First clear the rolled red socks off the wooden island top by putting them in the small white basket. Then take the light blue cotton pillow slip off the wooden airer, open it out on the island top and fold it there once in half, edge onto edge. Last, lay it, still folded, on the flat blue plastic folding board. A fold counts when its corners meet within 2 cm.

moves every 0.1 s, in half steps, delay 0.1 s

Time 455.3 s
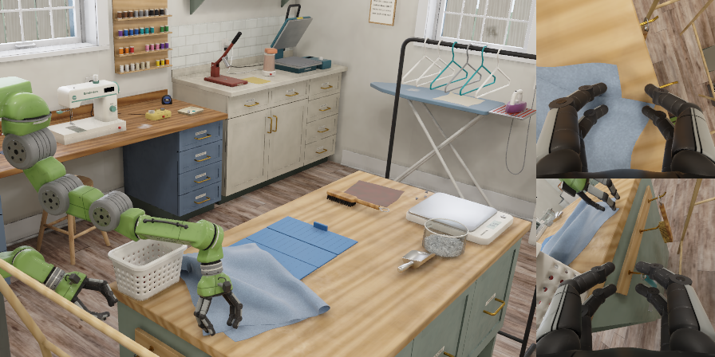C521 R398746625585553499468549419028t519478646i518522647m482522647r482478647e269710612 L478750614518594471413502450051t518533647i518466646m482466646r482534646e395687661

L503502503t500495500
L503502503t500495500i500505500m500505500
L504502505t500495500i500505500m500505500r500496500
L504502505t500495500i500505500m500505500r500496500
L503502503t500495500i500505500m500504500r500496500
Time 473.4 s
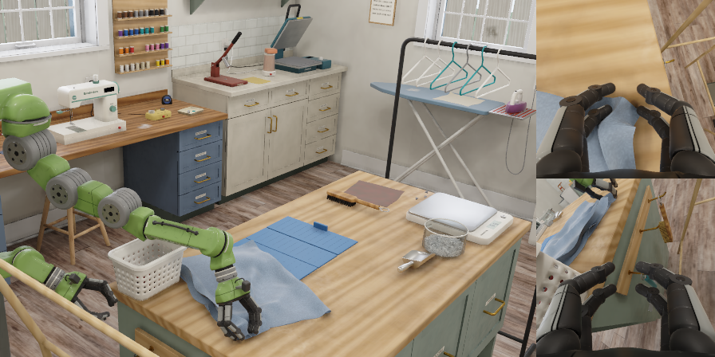C521 R398746625585553499468549419028t519478646i518522647m482522647r482478647e269710612 L495749606535585460421503438030t518523647i518477647m482472647r482526646e402684659

Lm500500501r500502502
Lt500505500i500495500m500497501r500506502
Lt500510500i500490500m500490500r500513501
L498504501498502501500t500515500i500485500m500483499r500520500
L499504502t500517500i500482500m500477498r500528498
L499504504t500514500i500485500m500478498r500527498
L499504504m500483498r500523498
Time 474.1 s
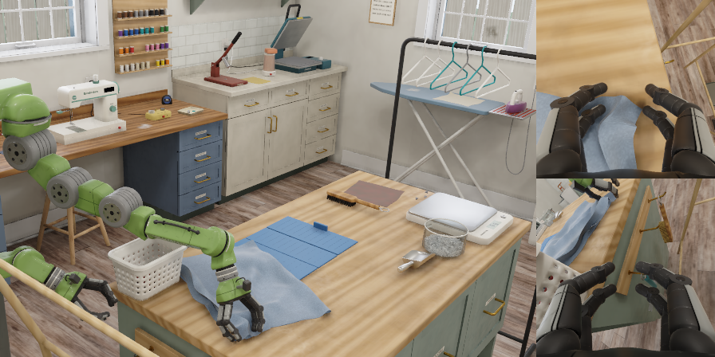C521 R398746625585553499468549419028t519478646i518522647m482522647r482478647e269710612 L495749607534584458421502439063t518540647i518461647m482455646r482542646e402683660

L501502504499500498500m500497500r500515498
L501502504m500507501r500508499
L501500504m500510502r500502500
L499500504499500498500m500508501r500498501
L499500504m500507501r500494502
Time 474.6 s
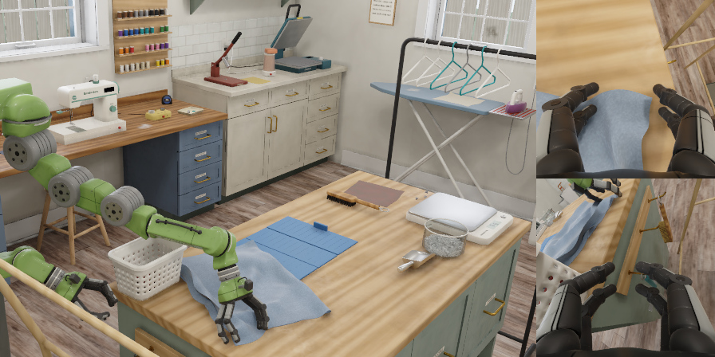C521 R398746625585553499468549419028t519478646i518522647m482522647r482478647e269710612 L497749608535584458421502439075t518546647i518454647m482450646r482560645e403683660

L499500504m500506500r500489502
L501500504m500505500r500487502
L501502504498500499500m500504500r500486501
L502502506r500487501
L502502506r500488500
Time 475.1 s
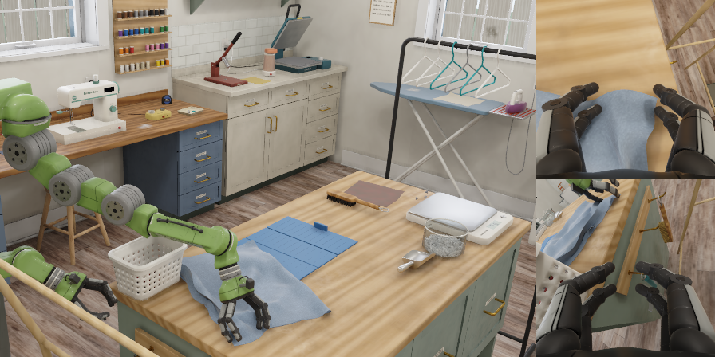C521 R398746625585553499468549419028t519478646i518522647m482522647r482478647e269710612 L497749608535583457421502439076t518546647i518454647m482457647r482551646e404683661

L504502505r500490500
Lm500499500
L499502504m500497500
hold
L497502503499500498500m500496500r500498501
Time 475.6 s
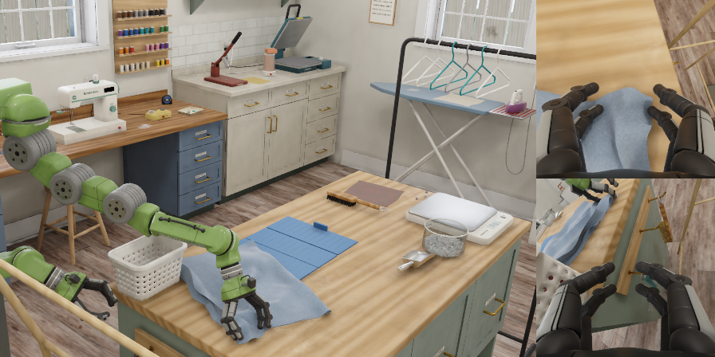C521 R398746625585553499468549419028t519478646i518522647m482522647r482478647e269710612 L499749609535583457421502439076t518546647i518454647m482458647r482542646e405681661

Lm500496500r500499501
Lm500496500
Lr500500501
Lm500499500r500501500
hold
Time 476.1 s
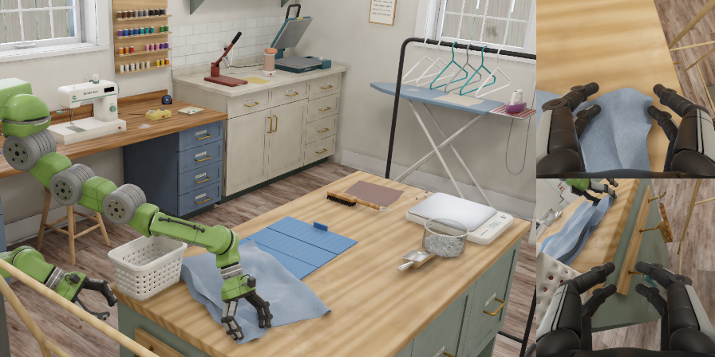C521 R398746625585553499468549419028t519478646i518522647m482522647r482478647e269710612 L499749610536582456421502439076t518546647i518454647m482454647r482543647e405682662

Lr500502500
L496492501
L496480501502500499500m500501500
L494466500502500499500r500502500
L489456499503500503500
L484448501506500507500
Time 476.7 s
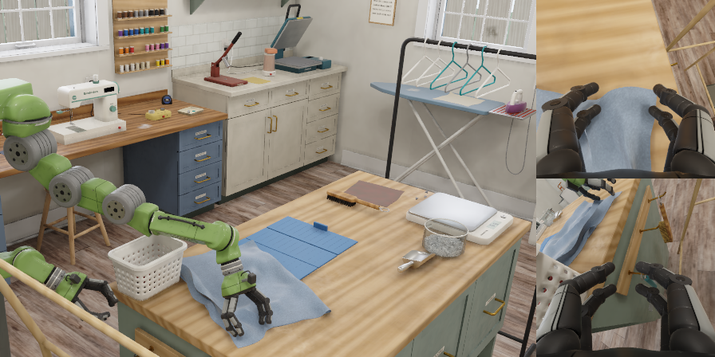C521 R398746625585553499468549419028t519478646i518522647m482522647r482478647e269710612 L498744610535584457421502439076t518546647i518454647m482455647r482545647e403682662

L482442501507500508500
L479446500507500508500
L481452499507500508500
L485470500506500507500
L492486500
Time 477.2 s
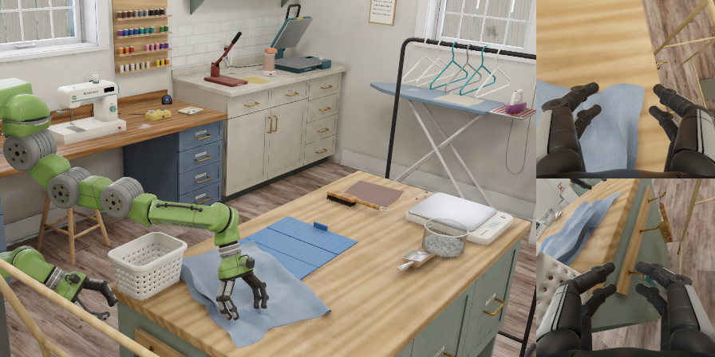C521 R398746625585553499468549419028t519478646i518522647m482522647r482478647e269710612 L494732610529588462421500439076t518546647i518454647m482455647r482545647e403675660

hold
hold
L505504515500498500500t500495500i500504500m500505500r500495500
L513510530498494499500t500490500i500510500m500511500r500489500
L521514542498492499500t500489500i500511500
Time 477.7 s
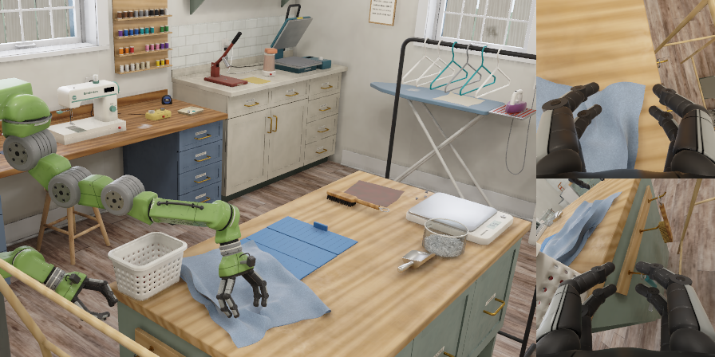C521 R398746625585553499468549419028t519478646i518522647m482522647r482478647e269710612 L496733613530588463422500437068t518542647i518458647m482459647r482541647e404675662

L524518547498492499500t500491498i500513498m500513498r500487498
L527516550499492496500t500499500i500501500m500501500r500499500
L525518551499490496500t500496499i500506499m500505499r500495499
L522516548499490496500t500500501i500499501m500498501r500502501
L519518542498492499500
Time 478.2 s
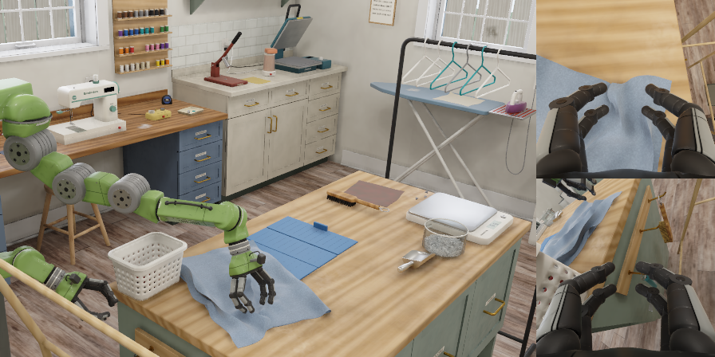C521 R398746625585553499468549419028t519478646i518522647m482522647r482478647e269710612 L504738625534587464427500431049t518533646i518468646m482468646r482532646e407675667

L512520526499494498500
L503518512i500499500
L497520503
L496520501500500500500
L496518499
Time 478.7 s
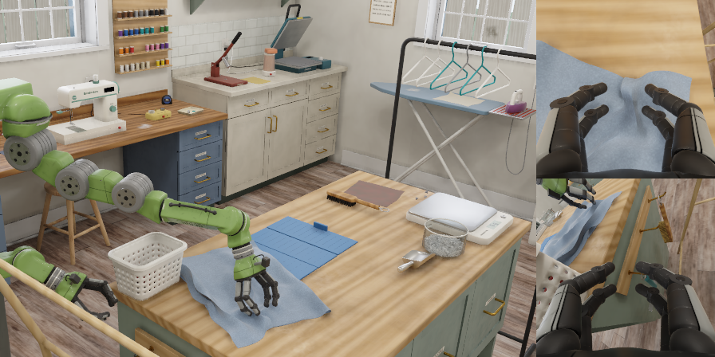C521 R398746625585553499468549419028t519478646i518522647m482522647r482478647e269710612 L506744629535587464429500429052t518534647i518466647m482466647r482533647e409675669

L496516499
L496516499
L496512501
hold
L494500502
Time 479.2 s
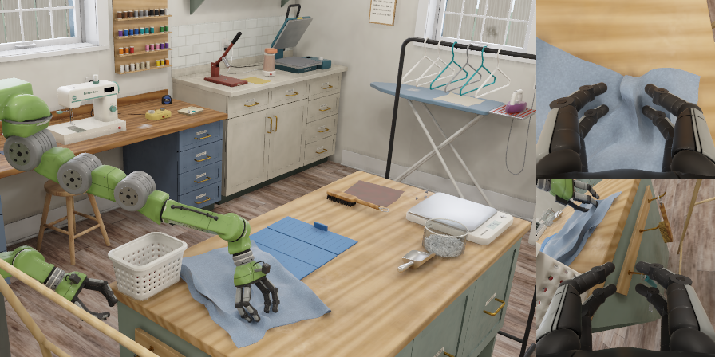C521 R398746625585553499468549419028t519478646i518522647m482522647r482478647e269710612 L506748629535587464429500429052t518534647i518466647m482466647r482533647e411674668

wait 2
L494496500
hold
Lt500495500i500505500m500505500r500495500
L494496502
Lt500495500i500505500m500505500r500495500
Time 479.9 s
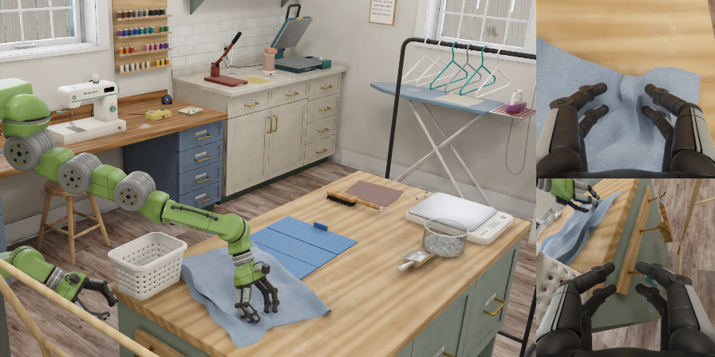C521 R398746625585553499468549419028t519478646i518522647m482522647r482478647e269710612 L506748629535587464429500429048t518532647i518468647m482468647r482532647e411674668

Lt500494500i500505500m500505500r500495500
Lt500494500i500505500m500505500r500495500
Lt500494500i500505500m500505500r500495500
Lt500494500i500505500m500505500r500495500
Lt500494500i500505500m500505500r500495500
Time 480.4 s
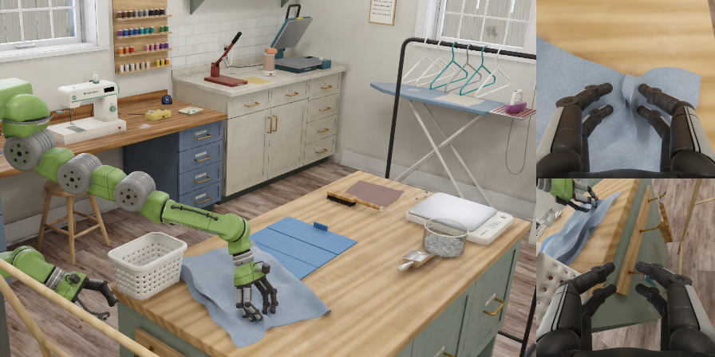C521 R398746625585553499468549419028t519478646i518522647m482522647r482478647e269710612 L506748629535587464429500429032t518523647i518475647m482475647r482525647e411674668

Lt500494500i500505500m500505500r500495500
Lt500494500i500505500m500505500r500495500
Lt500494500i500505500m500505500r500494500
Lt500494500i500505500m500505500r500494500
Lt500494500i500506500m500506500r500494500
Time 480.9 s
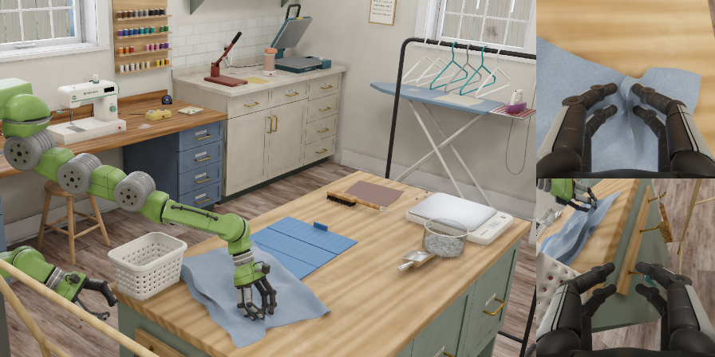C521 R398746625585553499468549419028t519478646i518522647m482522647r482478647e269710612 L506748629535587464429500429016t518514647i518482647m482481647r482518647e411674668

Lt500494500i500506500m500506500r500494500
Lt500494500i500506500m500506500r500494500
Lt500494500i500506500m500506500r500494500
Lt500494500i500506500m500506500r500493500
Lt500495499i500506499m500507499r500493499
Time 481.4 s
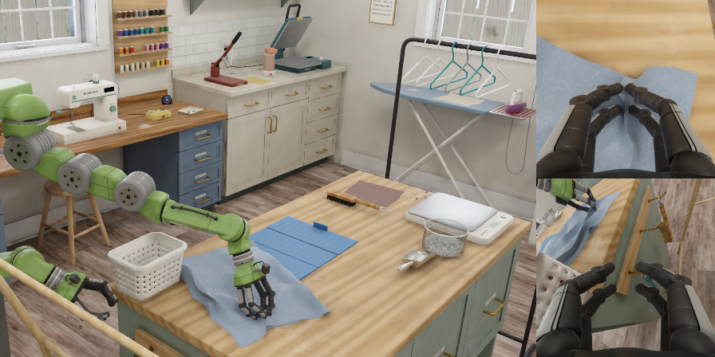C521 R398746625585553499468549419028t519478646i518522647m482522647r482478647e269710612 L506748629535587464429500429000t518505647i518490647m482488647r482511648e411674668

Lt500496499i500507499m500507499r500492499
Li500507499m500508498r500491498
Li500507499m500508498r500491498
Li500505498m500505498r500494498
Lt500484492i500523488m500523488r500476487
Lt500473482i500538473m500539473r500460472
Lt500466474i500547461m500548461r500451459
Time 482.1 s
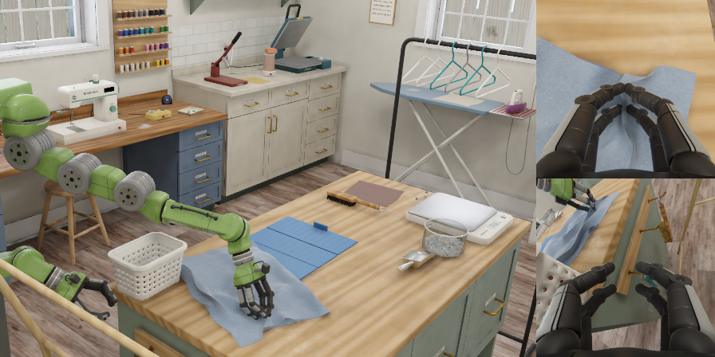C521 R398746625585553499468549419028t519478646i518522647m482522647r482478647e269710612 L506748629535587464429500429000t518502647i518493648m482491647r482508648e411674668

Lt500467475m500546463r500452460
L496498501e502490499
Li500547461
hold
L497498503
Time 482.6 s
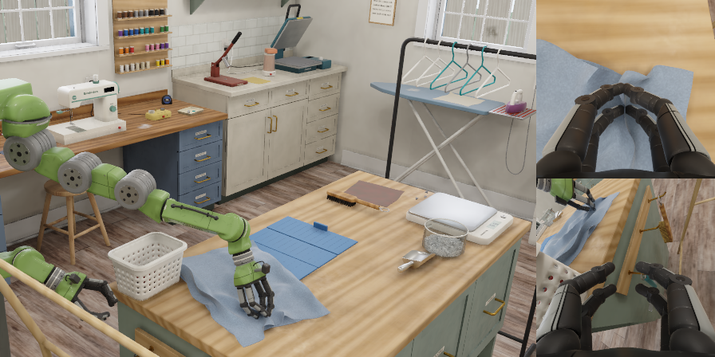C521 R398746625585553499468549419028t519478646i518522647m482522647r482478647e269710612 L506748629535586464429500429000t518501646i518493648m482492647r482507648e411673668

hold
hold
L494496502
L495496504e494510502
hold
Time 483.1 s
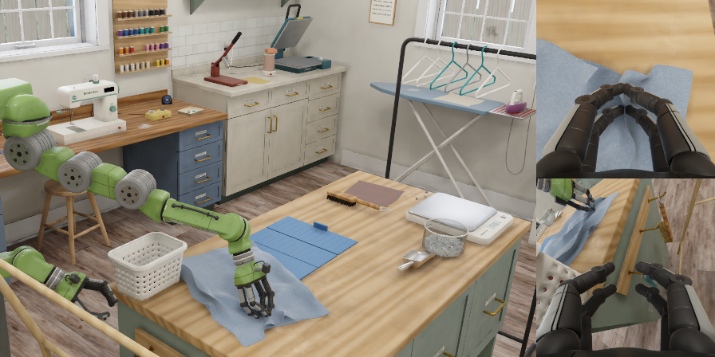C521 R398746625585553499468549419028t519478646i518522647m482522647r482478647e269710612 L506748630535587464429500429000t518501646i518493648m482492647r482507648e411674669

hold
L496496501
Le496508501
hold
L494498502
